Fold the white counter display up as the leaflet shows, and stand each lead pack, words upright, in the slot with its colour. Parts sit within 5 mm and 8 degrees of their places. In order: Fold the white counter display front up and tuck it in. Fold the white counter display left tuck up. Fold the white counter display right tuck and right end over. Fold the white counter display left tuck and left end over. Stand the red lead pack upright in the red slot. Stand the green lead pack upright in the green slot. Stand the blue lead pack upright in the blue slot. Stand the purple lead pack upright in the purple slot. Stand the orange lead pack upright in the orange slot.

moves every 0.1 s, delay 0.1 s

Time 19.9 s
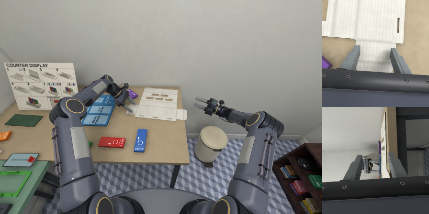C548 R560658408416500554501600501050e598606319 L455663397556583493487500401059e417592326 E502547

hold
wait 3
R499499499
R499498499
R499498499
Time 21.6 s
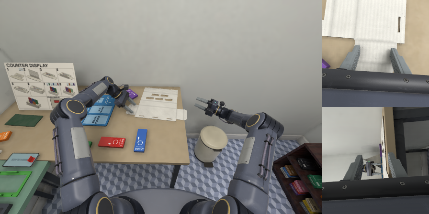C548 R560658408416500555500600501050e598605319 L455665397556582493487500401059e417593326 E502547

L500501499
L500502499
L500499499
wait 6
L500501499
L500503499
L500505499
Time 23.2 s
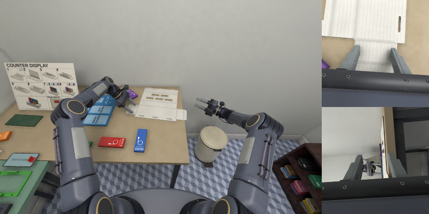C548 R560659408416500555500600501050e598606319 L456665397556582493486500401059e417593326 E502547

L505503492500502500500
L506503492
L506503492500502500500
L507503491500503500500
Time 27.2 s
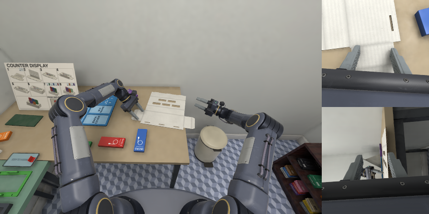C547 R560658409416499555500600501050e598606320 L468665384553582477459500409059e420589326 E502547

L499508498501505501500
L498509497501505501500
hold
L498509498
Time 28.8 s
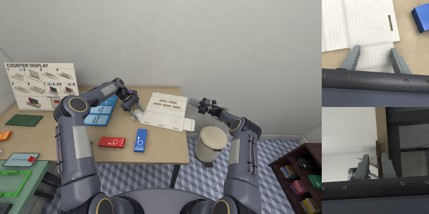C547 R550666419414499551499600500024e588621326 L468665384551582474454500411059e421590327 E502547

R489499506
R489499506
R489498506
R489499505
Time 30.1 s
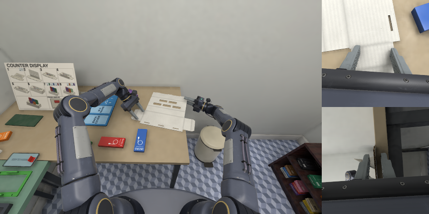C547 R543667423414500551500600501020e583624328 L468665384551582474454500411059e421590327 E502547

hold
hold
hold
hold
hold
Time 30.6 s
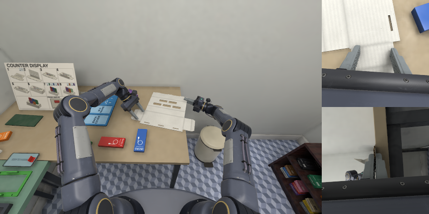C547 R543666423414500551500600500002e582624328 L468665384551582474454500411059e421590327 E502547

hold
hold
R499501500
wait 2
R499496499503500499500
R499490499507500498500
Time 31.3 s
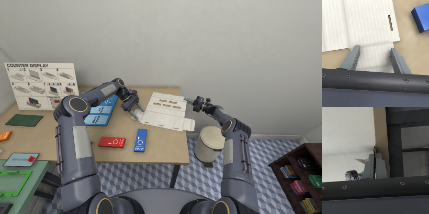C547 R543666423414500551501600502002e583624328 L468665384551582474454500411059e421590327 E502547

R498484499511500497500
R498482498513500497500 L498508498
R498481497513500497500
R498482496513500497500
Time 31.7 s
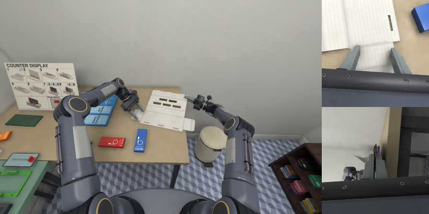C547 R542659422414495550505598519002e584620327 L468665383551582474454500411059e421590327 E502547

R498482495513500497500
R498482494513500498500
R497482493513500498500
R497482492513500497500
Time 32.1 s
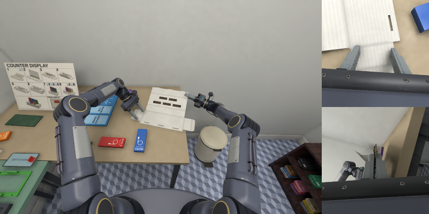C547 R542652420413489549510592538002e587615326 L468665383551582474454500411059e421590327 E502547

R497482491513500497500
R496481490514500497500
R496481489514500497500
R496482488513499497500
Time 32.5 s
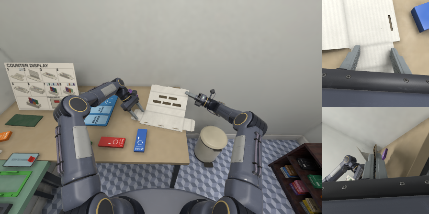C547 R541644416413484546515582556002e590608325 L468665383551582473453500412059e421590327 E502547

R496483488513499498500e501490498
R495483486514499497500
R495483485514499497500
R495485485513499497500
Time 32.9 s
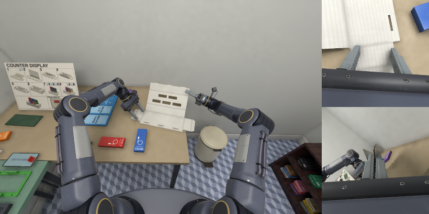C547 R540637411412479542518568571002e591602323 L468665383551582473453500412059e421590327 E502547

R497492491
R498497497502499500500
hold
L499509498
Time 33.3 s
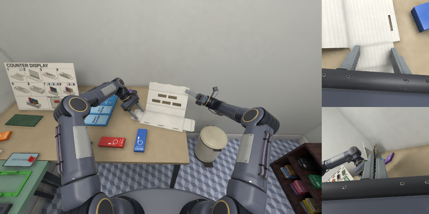C547 R539635409411477541519563576002e592601322 L468665383551582473453500412059e421590327 E502547

R498499498501500500500
R497494492506500498500
R495489485512500497500
R494486481515499496500
R494487481515499496500
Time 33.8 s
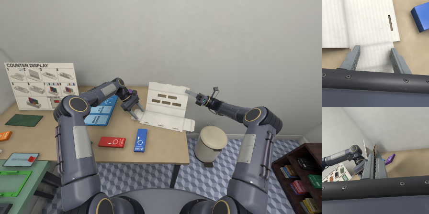C547 R538631405411475538521552583002e594597320 L468665384551582473453500412059e421590327 E502547

R494489480515499496500
R493490479515499496500
R493491478515499496500
R493492478515499496500
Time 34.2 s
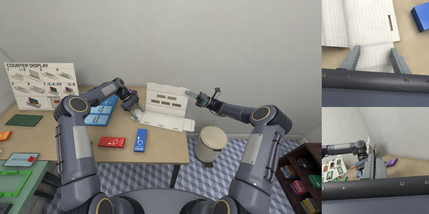C547 R536627396409472532523531592002e596592317 L468665384551582473453500412059e421590327 E502547

R493494478515499496500
R494496478515499496500
R494497478515499497500
R494498478514499497500
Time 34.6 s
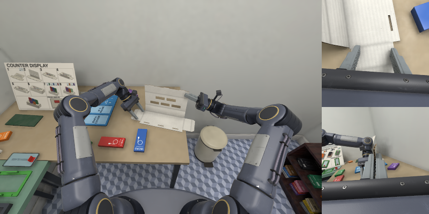C547 R534624387408471526524508597002e598588314 L468665384551582473453500412059e421590327 E502547

R493500477515499496500
R493502477515499496500
R493503477515499496500
R494505478515499496500
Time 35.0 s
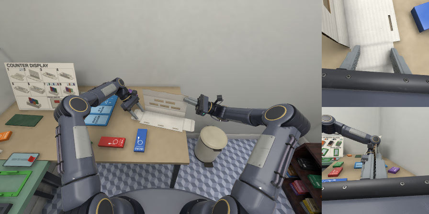C547 R531624377406471519524484596002e600585312 L468665384551582473453500412059e421590327 E502547

R494506480516499496500e500498499
R495507482516500496500e499498500
R495509484516499496500e501503501
R496510485516499496500e502504501
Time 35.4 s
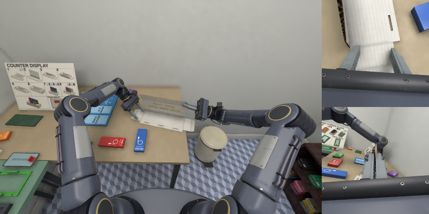C547 R529625369404473512522461589002e601584311 L468665384551582473453500412059e421591328 E502547

R496512485517499496500
R496514486517499496500
R497515487516499496500
R497516489516500496500
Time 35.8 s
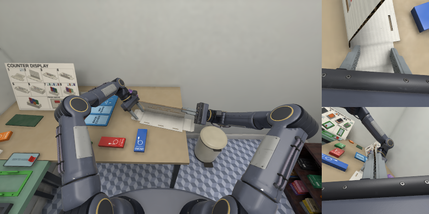C547 R528629362403477505519438576002e602584310 L468665384551582474454500411059e421591328 E502547

R497517490516501496500
R497517492516501495500
R498517494516502495500
R498517495516503495500
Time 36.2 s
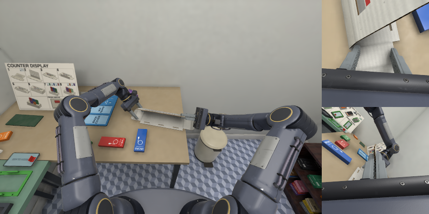C547 R526635356402481498514421560002e602586311 L468665384551582474454501411059e421591328 E502547

R498517496516503495500
R498517498516504495500
R498518499516504495500 L499509497
R498518500516504495500
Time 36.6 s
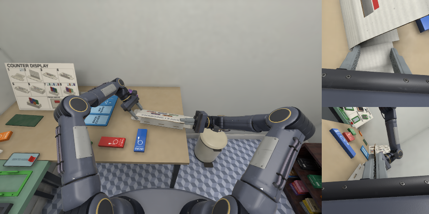C547 R526641352401487493509408539002e603588311 L468665384551582474454501411059e421591328 E502547

R498518501516505495500
R498518502516505496500
R498518503516504496500
R498518504516504496500
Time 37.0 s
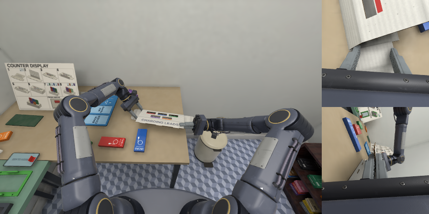C547 R525648351401494491504401516002e604591311 L467665384551582475455501411059e421591328 E502547

R498518504516504496500
R499516505515504496500
R499510505509503497500
R499504504503503499500
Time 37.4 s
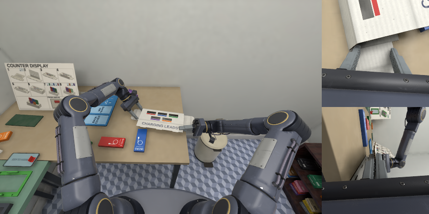C547 R525655351400501492499400494002e605593311 L467665384551582474454501411059e421590327 E502547

hold
hold
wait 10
L499510497500501501500
L499513497499501501500
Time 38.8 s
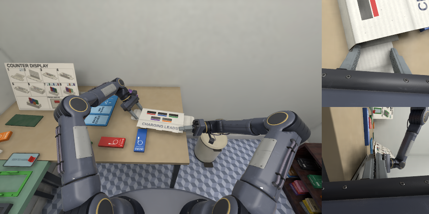C547 R525655351400502492499400493002e605593311 L467665384551582474454500411059e421591327 E502547

L500516497498501501500
L499517497
L499517497499501502500
hold
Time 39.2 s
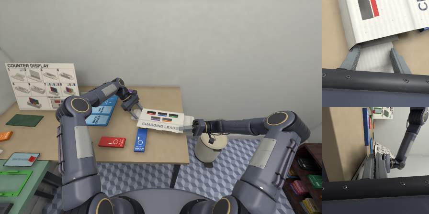C547 R525655351400502492499400493002e605593312 L468665385551581473454500411059e421592329 E502547

L499516496
hold
hold
R500496505495502500500
R500492507490501501500
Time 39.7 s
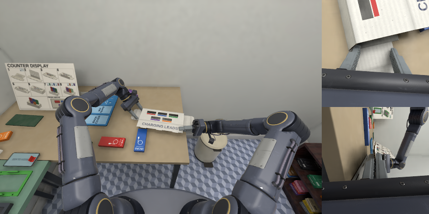C547 R525655351400501492499400495002e604593312 L467665385551582473454500411059e421591329 E502547

R501490509488501501500
R501489509489501501500
R501489509489501501500
R501489509489501502500
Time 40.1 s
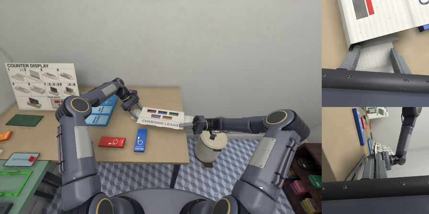C547 R526650354400497492502401512002e603591312 L468665385551582473454500411059e421592328 E502547

R501490510489501502500
R501490510490501501500
R501490510490501501500
R501490511489501501500
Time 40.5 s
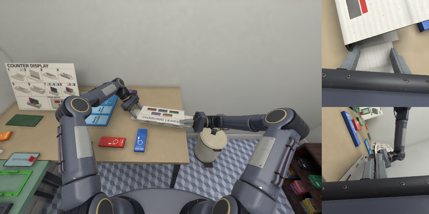C547 R526645357400493493504404526002e602590313 L468665385551582473454500411059e421591328 E502547

R501491511489501502500
R501491511489501501500
R501491512489500501500
R501493511490501501500
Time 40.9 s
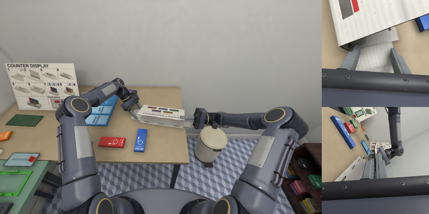C547 R527641361401490494507409541002e601590314 L468665385551582473454500411059e421591328 E502547

R500496507494501501500
hold
hold
R499505500504500499500
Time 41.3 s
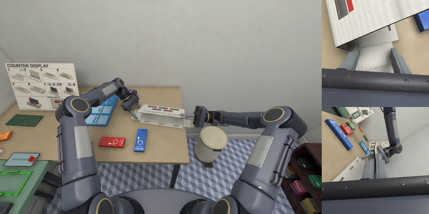C547 R527640362401489495508411545002e601590314 L467665385551582473454500411059e421591328 E502547

R499509498508500498500
R498511497510501498500
R499512497510501498500
R499512497510501497500
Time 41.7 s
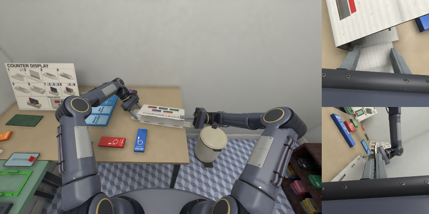C547 R527644360401492493506405532002e602591314 L467665385551582473454500411059e421591328 E502547

R499512498511501497500e498502502
R499513499511501497500
R499513500511501497500
R499513500511501498500
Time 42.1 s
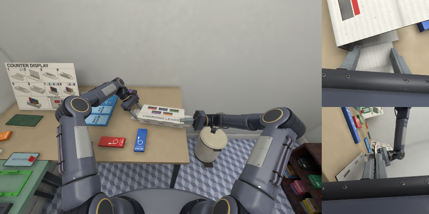C547 R527648358400496492503401515002e601592314 L468665385551582473454500411059e421591328 E502547

R499512500510501498500
R499512501510501497500
R499511501511501497500
R499509502513501497500
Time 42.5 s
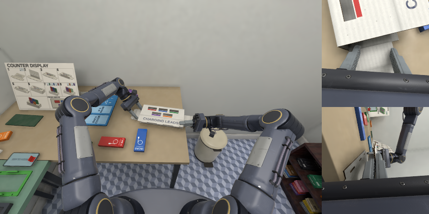C547 R526653358400500492500400499002e602594314 L467665385551582473454500411059e421591328 E502547

R499506503514501497500
R500505503515501497500
R500504503516501497500
R500503504516501497500
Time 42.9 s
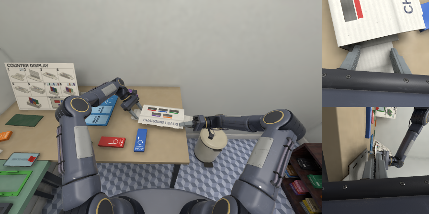C547 R526655358400506492496403478002e603593313 L468665385551582473454500411059e421591328 E502547

R500503504516501497500
R500503504517501497500
R500503505517501497500
R500503505516501498500
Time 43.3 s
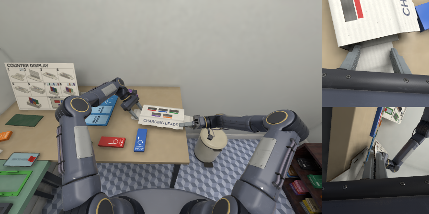C547 R527656358401512494492411456002e604592312 L467665385551582473454500411059e421591328 E502547

R500503505516501498500
R500502505517501498500
R500502505516501498500
R500501504510502499500
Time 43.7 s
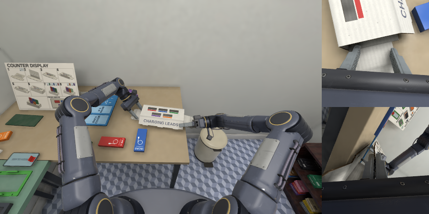C547 R527658359401517497489423437002e605592311 L467665385551582473454500411059e421591328 E502547

hold
hold
R500501505507502500500
R500502506512502499500
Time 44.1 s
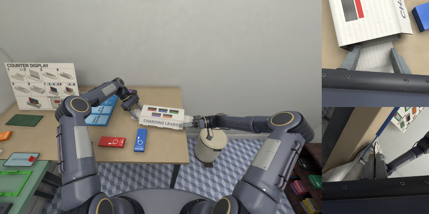C547 R527658359402518498488428432002e606592310 L468665385551582473454500411059e421591328 E502547

R500500506514502499500
R500499506514502499500
R500499506514502499500
R500498505514501499500
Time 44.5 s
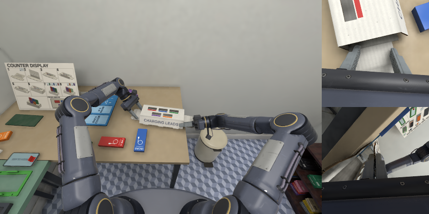C547 R527658361402521502486443419002e608592309 L467665385551582473454500411059e421591328 E502547

R500498505514501499500
R500498506514502499500
R500499506514502499500
R500499505515501499500
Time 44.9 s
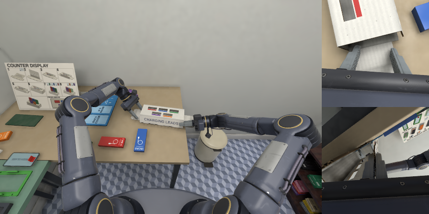C547 R527658362403523506485461409002e609592307 L467665385551582473454500411059e421591328 E502547

R500500505516501498500
R500500505517501498500e505503496
R500500504516501499500e505503496
R500500504516501499500e507506495
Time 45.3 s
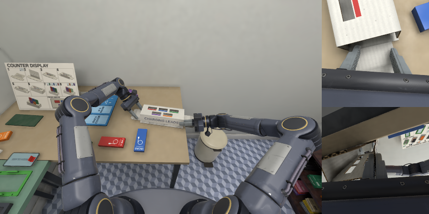C547 R528658364404524512484484403002e611592305 L468665385551582473454500411059e421591328 E502547

R500500504516501499500
R500500504516501499500
R500499504516501499500
R500499504516501499500
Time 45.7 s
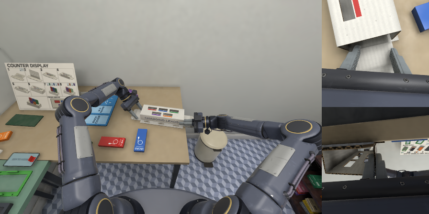C547 R528658365405525518483508402002e614594303 L468665385551582473454500411059e421591328 E502547

R500499504516500499500
R500499503514500499500
R500499501505500501500
R499500499494500502500
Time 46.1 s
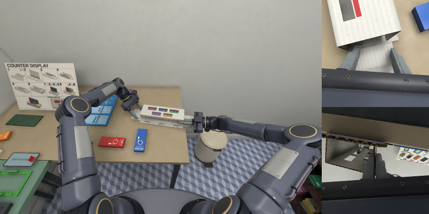C547 R528658366405524522484524404002e616597301 L468665385551582473454500411059e421591328 E502547

R499501498489500503500
R499501497488500503500
R499501497488500503500
R499501497489501503500
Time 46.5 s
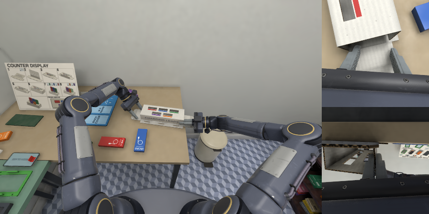C547 R528659365405525518483507402002e614595303 L468665385551582473454500411059e421591328 E502547

R499500499493501502500
hold
R499500500500500501500
hold
hold
